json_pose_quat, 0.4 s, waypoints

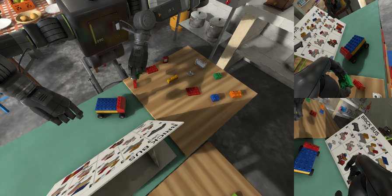R 438 -317 162, 0 0 -100, 83 56 0, 35, tips 15 12 112, 15 81 113, 6 43 74, -10 40 66, -22 39 60. L 372 -4 110, -1 1 -100, -62 79 1, 25, tips 15 -27 124, 23 -67 125, 6 -67 125, -10 -42 56, -22 -42 51. Base. Camera 768 -229 592, -44 32 -84, 59 80 -1
{"right": {"position": [0.438, -0.317, 0.162], "rotation": [0.000, -0.469, -0.883, -0.001], "gripper": 0.035, "thumb": [0.015, 0.012, 0.112], "index": [0.015, 0.081, 0.113], "middle": [0.006, 0.043, 0.074], "ring": [-0.010, 0.040, 0.066], "little": [-0.022, 0.039, 0.060]}, "left": {"position": [0.372, -0.004, 0.110], "rotation": [0.003, 0.325, -0.946, -0.005], "gripper": 0.025, "thumb": [0.015, -0.027, 0.124], "index": [0.023, -0.067, 0.125], "middle": [0.006, -0.067, 0.125], "ring": [-0.010, -0.042, 0.056], "little": [-0.022, -0.042, 0.051]}, "base": [0.000, 0.000, 0.000]}

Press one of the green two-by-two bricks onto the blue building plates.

{"right": {"middle": [0.006, 0.044, 0.074], "ring": [-0.010, 0.040, 0.065], "little": [-0.021, 0.039, 0.060]}, "left": {"position": [0.393, -0.113, 0.105], "rotation": [0.002, 0.420, -0.907, -0.002], "gripper": 0.010, "thumb": [0.018, -0.064, 0.108], "index": [0.021, -0.045, 0.118], "middle": [0.006, -0.047, 0.116], "ring": [-0.011, -0.042, 0.056]}}
